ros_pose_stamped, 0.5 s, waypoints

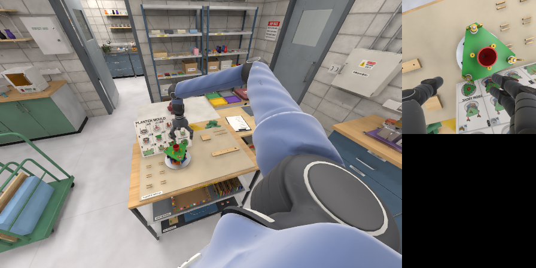R 780 -456 1062, -1 0 -100, 69 73 -1, 103, tips 0 -68 177, 15 58 178, -15 57 178. Base. Camera 122 -65 1742, 57 -50 -65, -66 -75 0
pose: {position: {x: 0.7803, y: -0.4561, z: 1.0616}, orientation: {x: -0.370, y: -0.929, z: 0.002, w: 0.004}}
gripper: {position: 0.1029}
thumb: {thumb_x: 0.0000, thumb_y: -0.0678, thumb_z: 0.1766}
index: {index_x: 0.0152, index_y: 0.0581, index_z: 0.1781}
middle: {middle_x: -0.0152, middle_y: 0.0570, middle_z: 0.1781}
base: {forward: 0.0000, left: 0.0000, turn_left: 0.000}

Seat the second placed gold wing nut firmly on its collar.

pose: {position: {x: 0.7910, y: -0.4719, z: 1.0277}, orientation: {x: -0.428, y: -0.904, z: 0.000, w: -0.001}}
gripper: {position: 0.0625}
thumb: {thumb_x: 0.0000, thumb_y: -0.0495, thumb_z: 0.1766}
index: {index_x: 0.0152, index_y: 0.0332, index_z: 0.1601}
middle: {middle_x: -0.0152, middle_y: 0.0327, middle_z: 0.1602}
